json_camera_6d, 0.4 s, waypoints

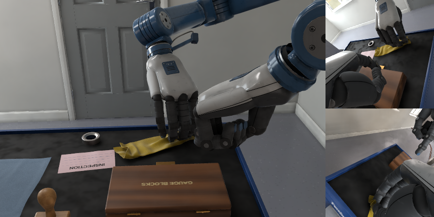R 51 55 890, 6 91 40, 32 36 -88, 0, tips 23 63 170, 30 83 175, 6 85 175, -18 89 172, -39 92 155. L 124 89 591, 3 90 43, 76 26 -60, 0, tips 47 -111 134, 41 -156 173, 8 -57 90, -14 -54 83, -31 -53 77. Camera 453, -2 -90 -43
{"right": {"position": [0.051, 0.055, 0.890], "rotation": [0.946, -0.184, 0.266, 0.317, 0.363, -0.876], "gripper": 0.000, "thumb": [0.023, 0.063, 0.170], "index": [0.030, 0.083, 0.175], "middle": [0.006, 0.085, 0.175], "ring": [-0.018, 0.089, 0.172], "little": [-0.039, 0.092, 0.155]}, "left": {"position": [0.124, 0.089, 0.591], "rotation": [0.655, -0.340, 0.675, 0.755, 0.261, -0.601], "gripper": 0.000, "thumb": [0.047, -0.111, 0.134], "index": [0.041, -0.156, 0.173], "middle": [0.008, -0.057, 0.090], "ring": [-0.014, -0.054, 0.083], "little": [-0.031, -0.053, 0.077]}}

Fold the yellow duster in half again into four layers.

{"right": {"position": [0.050, 0.053, 0.893], "rotation": [0.946, -0.184, 0.267, 0.318, 0.362, -0.876], "gripper": 0.000, "thumb": [0.024, 0.076, 0.165], "index": [0.029, 0.072, 0.172], "middle": [0.006, 0.079, 0.174], "ring": [-0.018, 0.083, 0.172], "little": [-0.039, 0.085, 0.155]}, "left": {"position": [0.124, 0.089, 0.591], "rotation": [0.644, -0.342, 0.685, 0.765, 0.255, -0.592], "gripper": 0.000, "thumb": [0.047, -0.111, 0.134], "index": [0.041, -0.156, 0.173], "middle": [0.008, -0.057, 0.090], "ring": [-0.014, -0.054, 0.083], "little": [-0.031, -0.053, 0.077]}}
